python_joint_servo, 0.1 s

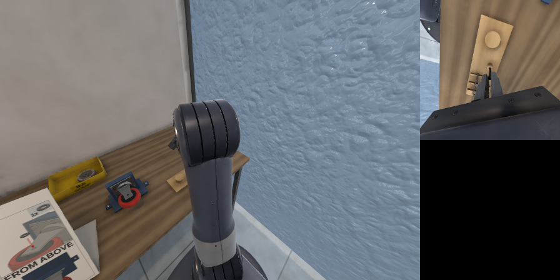R joints 28 19 88 0 72 -149, 418 -188 101, 0 0 -100, 85 52 0, 8. Torso joints 346. Base. Camera 1 91 585, 55 -57 -61, -72 -70 0
arm.servo_j([0.485, 0.337, 1.540, 0.004, 1.260, -2.606])
arm.gripper.move(0.008)
torso.move(0.346)
base.move(0.000, 0.000, 0.000)

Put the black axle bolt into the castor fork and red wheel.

arm.servo_j([0.452, 0.298, 1.521, 0.004, 1.319, -2.616])
arm.gripper.move(0.000)
